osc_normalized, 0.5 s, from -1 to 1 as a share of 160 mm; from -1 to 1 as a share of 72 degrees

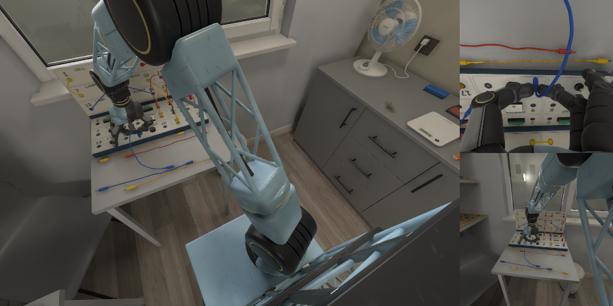R 705 269 78, 12 5 -99, 5 100 6, 4, tips 0 -16 158, 30 95 176, 0 12 161, -30 95 176. Base. Camera 6 169 692, 54 -27 -80, -46 -89 0

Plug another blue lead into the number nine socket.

[0.518, -0.019, 0.083, 0.001, -0.005, -0.004, 1.00, 0.000, 0.000, 0.000, 0.000, 0.000, 0.000, 0.000, 0.000, 0.000, 0.000, 0.000, 0.000, 0.000, 0.000, 0.000]
